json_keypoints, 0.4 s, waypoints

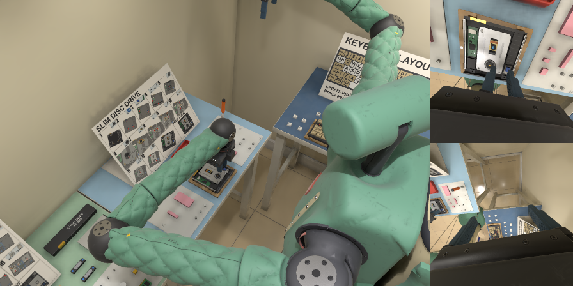R 543 -718 1225, 0 0 -100, 0 -100 0, 110. L 490 -190 854, 0 0 -100, -12 -99 0, 24. Camera 174 535 1978, 27 -57 -78, -90 -44 0
{"right": {"points": [543.2, -718.4, 1345.4, 543.1, -653.2, 1225.5, 543.0, -783.2, 1225.4]}, "left": {"points": [490.6, -190.6, 974.2, 487.6, -212.2, 854.1, 492.8, -168.5, 854.2]}}

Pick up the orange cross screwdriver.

{"right": {"points": [543.3, -718.0, 1345.6, 543.1, -652.9, 1225.6, 543.1, -782.9, 1225.5]}, "left": {"points": [491.8, -193.8, 975.5, 489.5, -215.9, 855.5, 493.4, -172.0, 855.5]}}
